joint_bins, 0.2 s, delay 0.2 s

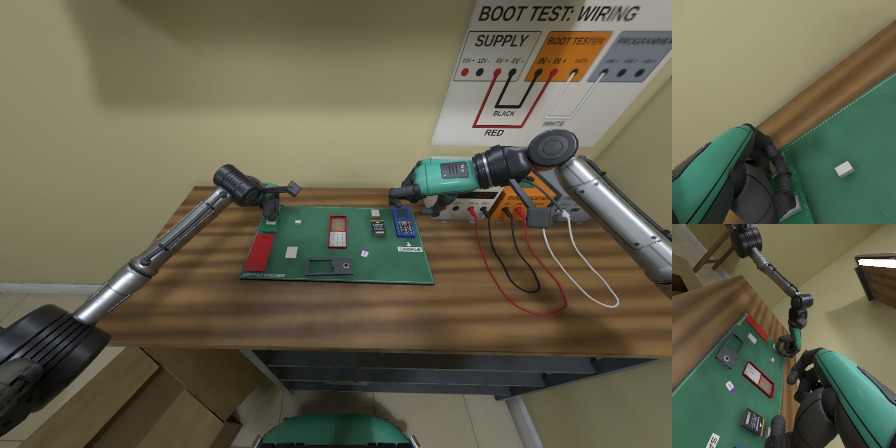R joints 45 54 -26 110 99 -67 -57, 503 -147 144, 29 26 -92, 5 96 29, 26, tips 17 18 107, 16 75 108, 6 43 74, -9 40 66, -21 39 60. L joints 50 34 -42 95 25 -72 39, 624 172 15, 6 0 -100, -100 0 -6, 0, tips 17 -37 106, 19 -52 107, 7 -44 68, -10 -40 60, -21 -40 54. Torso joints 205. Base. Head 0 36. Camera 162 0 454, 70 0 -72, 0 -100 0

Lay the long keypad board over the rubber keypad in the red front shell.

128 128 128 128 128 128 128 68 128 128 128 128 128 128 128 128 128 128 128 128 128 128 128 129 128 129 129 129 126 128 0 128 128 128 128 129 128 128 127 127 127 127 127 128 127 127 128 128 128 128 128 128
